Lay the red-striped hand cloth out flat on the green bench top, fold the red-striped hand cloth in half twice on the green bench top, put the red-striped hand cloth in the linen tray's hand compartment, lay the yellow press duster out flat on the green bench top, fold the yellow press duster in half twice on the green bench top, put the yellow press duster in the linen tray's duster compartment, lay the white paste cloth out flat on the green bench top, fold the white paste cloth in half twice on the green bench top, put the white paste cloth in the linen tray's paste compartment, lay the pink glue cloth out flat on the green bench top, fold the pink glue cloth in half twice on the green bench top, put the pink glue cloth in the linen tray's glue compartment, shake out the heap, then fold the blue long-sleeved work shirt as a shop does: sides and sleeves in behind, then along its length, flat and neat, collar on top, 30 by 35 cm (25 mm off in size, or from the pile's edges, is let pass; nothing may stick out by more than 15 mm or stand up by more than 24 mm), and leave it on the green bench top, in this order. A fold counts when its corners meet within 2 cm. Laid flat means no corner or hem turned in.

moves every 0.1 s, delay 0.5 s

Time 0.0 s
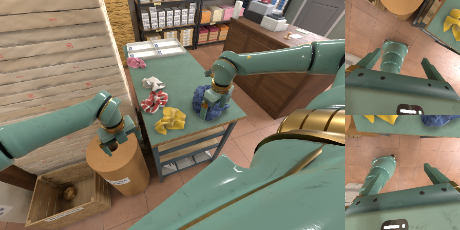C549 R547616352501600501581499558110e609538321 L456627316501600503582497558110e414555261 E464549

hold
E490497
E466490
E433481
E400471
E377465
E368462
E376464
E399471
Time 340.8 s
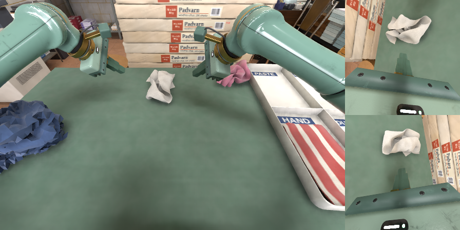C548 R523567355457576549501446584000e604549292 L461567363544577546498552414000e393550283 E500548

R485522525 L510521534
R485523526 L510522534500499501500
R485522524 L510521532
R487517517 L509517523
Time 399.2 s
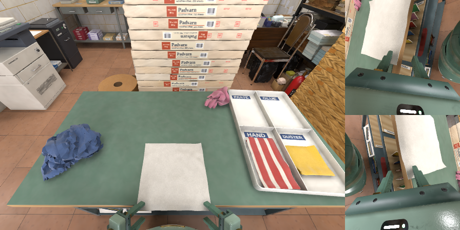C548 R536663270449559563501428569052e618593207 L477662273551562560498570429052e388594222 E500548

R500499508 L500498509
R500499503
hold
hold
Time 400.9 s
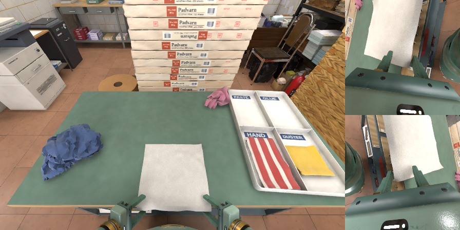C548 R536661276449560562501429570052e620593213 L477659278551563559498569428052e387594226 E500548

R500496498 L500496498
R501497499500500500491 L500497500500500500492
R500497500 L500497500
R500498500 L500497500
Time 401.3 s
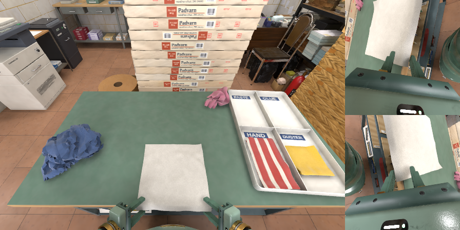C548 R535659275449560562501429570039e620592212 L477658277551563559498569428040e386593226 E500548

hold
hold
R500500500500500500493 L500500500500500500492
hold
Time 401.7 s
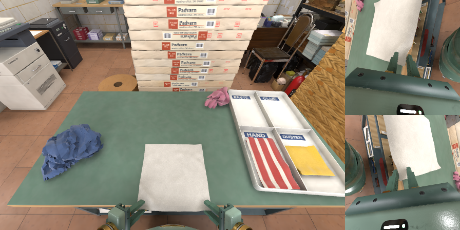C548 R536657274450560562501429570022e621592212 L477656276551563559498569428023e386592225 E500548

R500499499500500500493 L500500500500500500494
hold
L500499499
R500500500500500500493 L501499499500500500492
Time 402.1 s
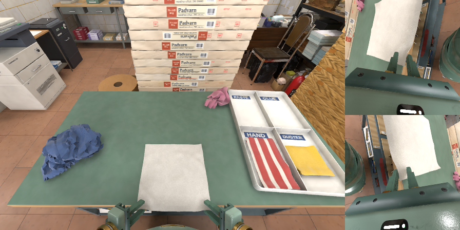C548 R536657274450560562501429570015e621591212 L477656276551563559498569428015e386592225 E500548

hold
hold
R500499499
hold
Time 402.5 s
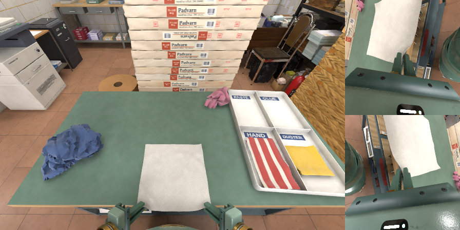C548 R536657274449560562501429570007e621591212 L477656276551563559498569428008e386592225 E500548

hold
R500500500
hold
hold
R500492504497500500500 L499492503496500500500
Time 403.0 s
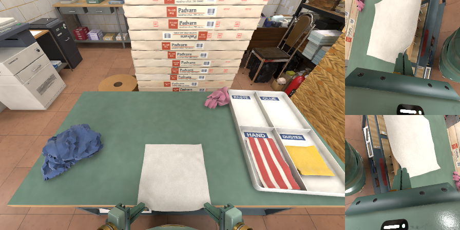C548 R536657274449560562501429570001e621591212 L477656276551563559498570428002e386592225 E500548

R500484507493500500500 L498485507493500500500
R500481508490500500500 L499481509491500500500
R500481508490500500500 L500482508490500500500
R500481508491500500500 L500481507490500500500
R499482508491499500500 L500482508491500500500
R499484511490499500500 L501483511490500500500
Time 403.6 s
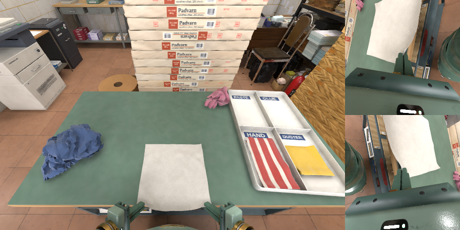C548 R536655275450562560502431572001e622591214 L477653277551565557498567426002e385592227 E500548

R499486514489500500500 L501485514490500500500
R500487515489500500500 L500486515490501500500
R500486515490500500500 L500486515489501500500
R500486515490500500500 L500486515489500499500
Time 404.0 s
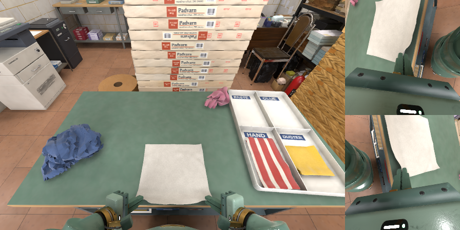C548 R536647278450570551502442581001e627587224 L477646281550572547498556417002e382588234 E500548

R500486515489500500500 L500486515489500500500
R500489519488500500500 L500489518488500500500
R500493523487500500500 L501492522487500500500
R500494524486500500500 L500494524487500500500
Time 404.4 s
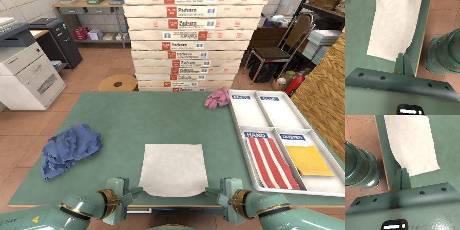C548 R535640285450578538501456590001e629585237 L477639287551579535497542409002e381583245 E500548

R499493524486500501500 L500494524486500500500
R499493523487500501500 L499493524486500500500
R499494523487500500500 L499493524486500500500
R500499523486500500500 L500498523486500500500
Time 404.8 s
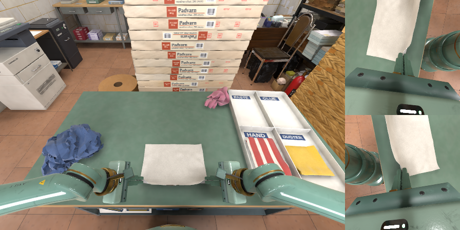C548 R535635293450583525501472596001e628584249 L477635295551584521498526403002e382580256 E500548

R500504523486500500500 L500503522486500500500
R500505522486500500500 L500505522486500500500
R500505522486500500500 L500505522486500500500
R500506522486500500500 L501505522486500500500
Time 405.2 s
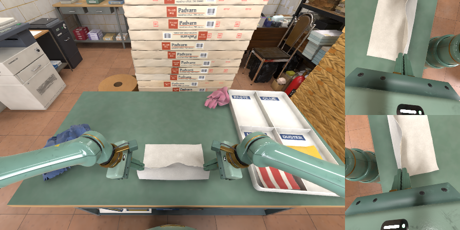C548 R535632303450586508501492600001e624582261 L476632306551586504498506400002e385577267 E500548

R500506521486500500500 L501505521486499500500
R500508519488500500500 L500508519488499500500
R500511516489500499500 L500511517489500500500
R499512515489500499500 L500512515489500500500
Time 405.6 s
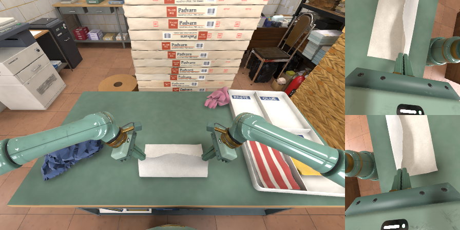C548 R535634312450586492501510599001e618582269 L476634314551585488497488401002e390576274 E500548

R499511515489501500500 L500511515490500501500
R499511515490501500500 L500512516490500501500
R500512515490500499500 L499512515490500500500
R500512514492500499500 L499511513491500500500
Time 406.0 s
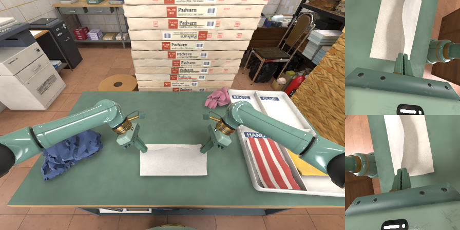C548 R535637321449582475501530596001e609583279 L477638323551581472498468405002e399577283 E500548

R500512511494500500500 L499512511493499501500
R500512509495500500500 L500513510495499501500
R500511508495500499500 L500512508496500501500
R500507506497500499500 L500507505497500501500
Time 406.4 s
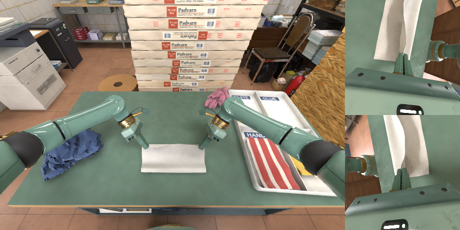C548 R535642328449577462501545589001e598583287 L477643330551575459497453412002e411579290 E500548

hold
L500499500500500500500
L500499499
hold
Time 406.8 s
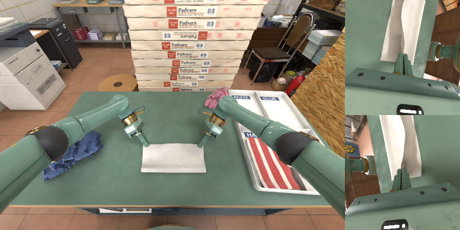C548 R535648333449573453501554584001e581582294 L476649335551570451498444417002e428580296 E500548

hold
R501499500500500500514 L500500500500500500515
R501499501500500500516 L501499501501500500516
R500499502501500500500 L501499502
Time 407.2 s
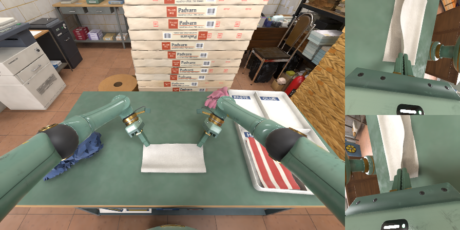C548 R535648334450573453501555584001e578582295 L476649335551570450498443418002e431580297 E500548

R499499503502500500514 L500499503501500500514
R501498504 L499499504502500500500
R502497504502500500514 L499498504503500500514
R501497504502500500500 L498498504
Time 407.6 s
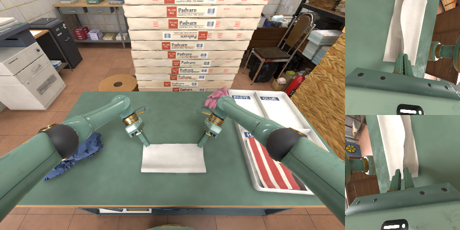C548 R535648334450573453501555584017e578582296 L477650336551570450498443418018e431580297 E500548

R503497504503500500500 L496497504502500500500
R507493504504500500500 L492492504504500500500
R513489503504500500504 L487488504505500500504
R516487503504500500500 L484487504505500500500
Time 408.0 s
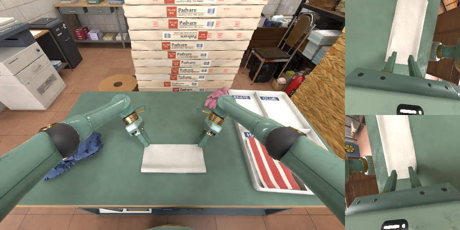C548 R535648335450573454501553585044e577581296 L476649337551571452498445416045e431579297 E500548

R515487502505501499505 L483487502505500500500
R506491500505505495500 L481486497505501502500
R497494496505508490504 L479485490506501504500e460489488
R492494493505510488500 L478484485507501504500
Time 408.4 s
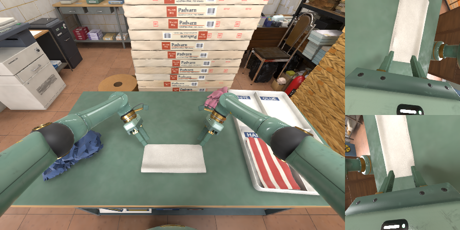C548 R537646337450576458501549587049e581581295 L474647339551574455498449414050e428578297 E500548

R491494492505511488504 L478484484507501504500
R491495492504511488500 L478485484507502505500
R492495493504510488504 L479485485507502505500
R492494494505510488500 L479485485506502504500
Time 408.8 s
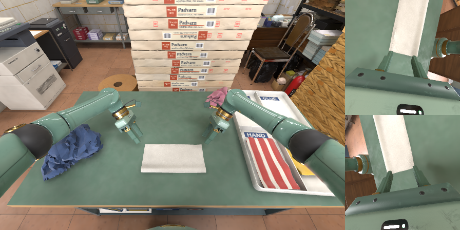C548 R541642338452581466507542590058e591580292 L466641339549578461498456410050e416576294 E500548

R492494493505510488505 L479485485506501504500
R492493492505510488500 L479485486507501505500
R493493493505510488504 L479485486507502505500
R493494493505511488500 L479485487507502505500
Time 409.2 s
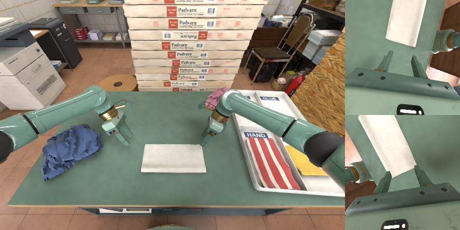C548 R537639335464591479529533590066e599578290 L457634333542585469499467406050e399571287 E500548

R493494492505511488504 L479484487507502505500
R493494492505510487500 L478484486507502505500
R494495492504509488500 L479485487506501504500
R496496495503506493500 L487491491503501502500
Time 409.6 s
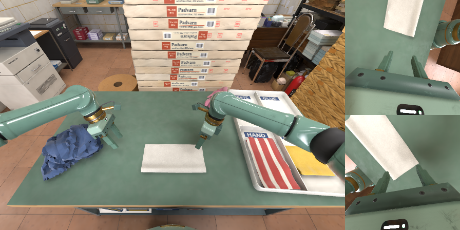C548 R534637332481598492549517586075e601574291 L447627326535591479500478402050e386564277 E500548

R499498499501503497500
R500500500 L500500500500500501500
hold
L500499499500500500500
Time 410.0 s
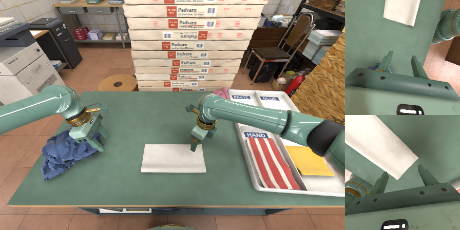C548 R531635329498600501563501578079e596571295 L438620321528595489499489401050e378558268 E500548

hold
hold
hold
hold
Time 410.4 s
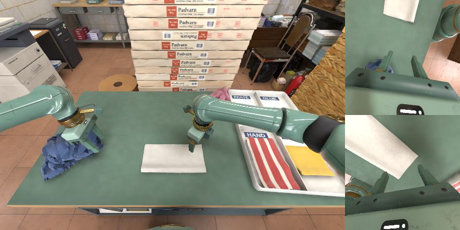C548 R530634328501600502565498576079e595570296 L436620320527596490498490401050e377558266 E500548

L500499499
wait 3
R493503499500506500506
R485507498500513500511
R482510497500516500500
R483510496500517500505
R483510496500517501500
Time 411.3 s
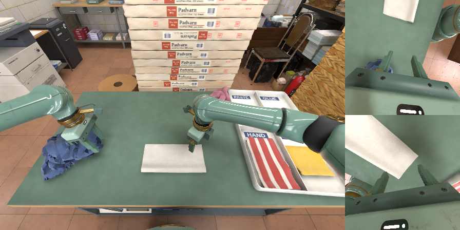C548 R530634328501600502565498576079e595570296 L436619320527596489498489401050e377557266 E500548

R482510496500516501505
R482510496500516500500
R482510496500516500505
R482510496500516500500
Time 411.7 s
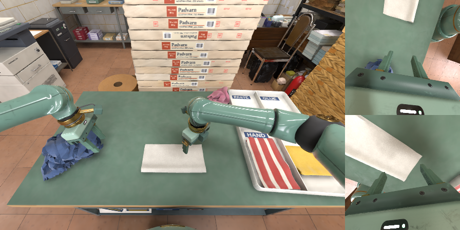C548 R525637328501600501576498565090e591572297 L436619320527596489498489401050e377557266 E500548

R483511497500516500500
R484514497501517500500
R484518496501517500500
R484520496500517500500
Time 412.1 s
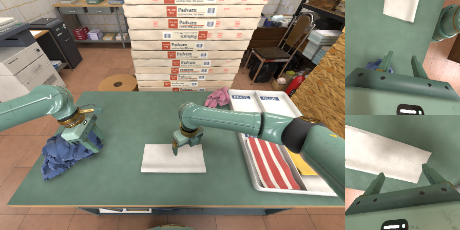C548 R518642327501600501589499545100e584574298 L436619320527596489498489401050e377557266 E500548

R485519496500516501500
R491515497501510501500
R497510499
R500507500
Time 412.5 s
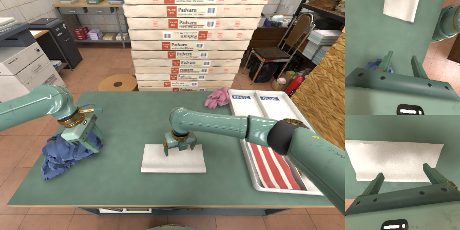C548 R510648325502600501598498518105e575578298 L436619320527596489498489401050e377557266 E500548

R500507500500500500500
R500508500
R500507499
R500504499
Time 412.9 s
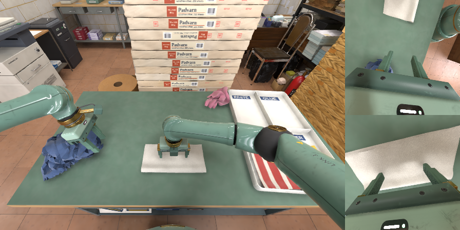C548 R505655324501600500600499500105e570582296 L437619320527596489498489401050e377557266 E500548

hold
hold
R505502499500494500500
R510502499500489500500
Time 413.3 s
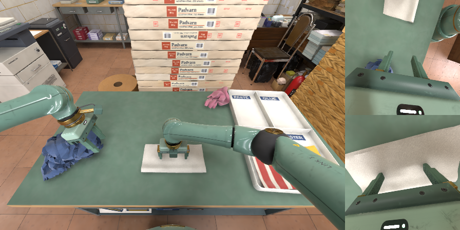C548 R505658324501600500600499499105e569583295 L436619320527596489498489401050e377557266 E500548

R513502500500487500500
R512502500500486500500
R513502500500486500500
R513502499500486500500
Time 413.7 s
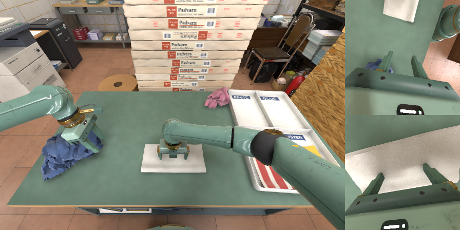C548 R505659324501600501600499500105e569584295 L436619320527596489498489401050e377557266 E500548

R514502499500486500500
R513502498500486500500
R513502498499486499500
R513502498499486500500e510496500
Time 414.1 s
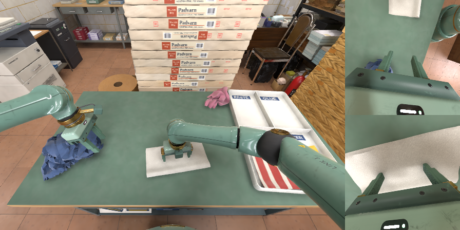C548 R509659324501600501598499519105e573583295 L436619320527596489498490401050e377557266 E500548

R514502498500486500500
R514502498500486500500
R513502498500486500500
R512502498500486500500
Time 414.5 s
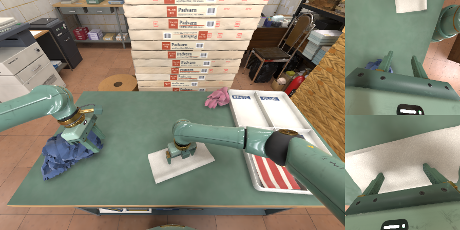C548 R514659324501600501592499539105e578583295 L436619320527596489498490401050e377557266 E500548

R512502498500486500500
R512502498500487499500
R509502498499492499500
hold
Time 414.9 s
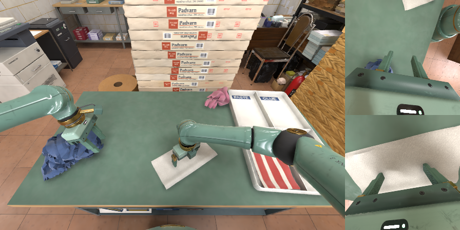C548 R519659323500600501581499558105e583582294 L436620320527596489498489401050e377558267 E500548

R502502499500499500500
hold
hold
R506502498500494499500
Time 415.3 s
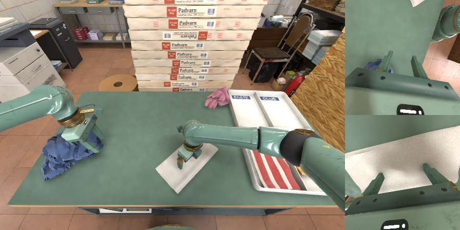C548 R523659322500600502571499571105e586581294 L437620320527596489498490401050e377558267 E500548

R510502497500489499500
R513502497500486500500
R513502497500486500500
R513502497500486499500
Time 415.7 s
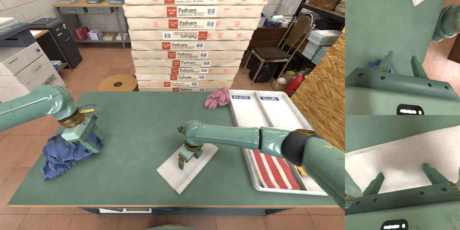C548 R523659322500600501570499571105e587581294 L437620320527596489498490401050e377558267 E500548

R513502497500486499500
R512502496500486500500
R512502496500486500500
R512503496500486499500
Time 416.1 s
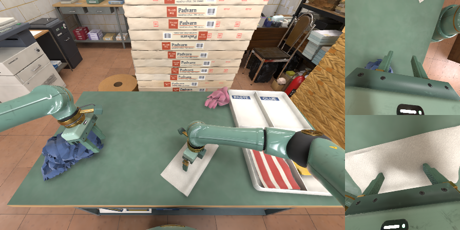C548 R527659321500600502558499581105e590581293 L437620320527596489498490401050e377558266 E500548

R513503495500486499500
R513503495500486499500
R513502495500486499500
R514502495500486499500
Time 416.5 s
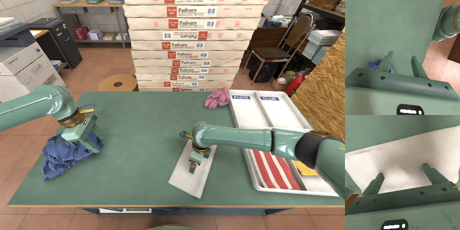C548 R532659320499600502541499591105e594580291 L437620320527596489498489401050e377558266 E500548

R513502496500486500500
R513502495500486500500
R513502495500487500500
R515502493500492499500
